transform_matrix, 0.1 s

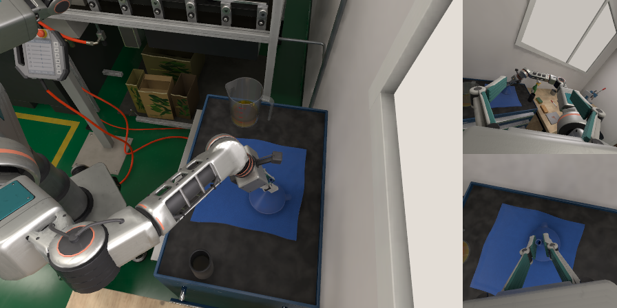R 649 -585 104, 47 -15 -87, -31 -95 0, 17. L 353 -50 531, 20 -98 -7, -95 -21 25, 144. Camera 335 -862 949, 28 43 -86, 83 -56 -1
right matrix: 0.826 -0.315 0.468 0.649 -0.276 -0.949 -0.152 -0.585 0.492 -0.004 -0.871 0.104; gripper: 0.017
left matrix: 0.256 -0.946 0.199 0.353 -0.016 -0.211 -0.977 -0.050 0.966 0.247 -0.069 0.531; gripper: 0.144

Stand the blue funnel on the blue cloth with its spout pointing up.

right matrix: 0.826 -0.315 0.468 0.649 -0.276 -0.949 -0.151 -0.585 0.492 -0.004 -0.870 0.104; gripper: 0.057
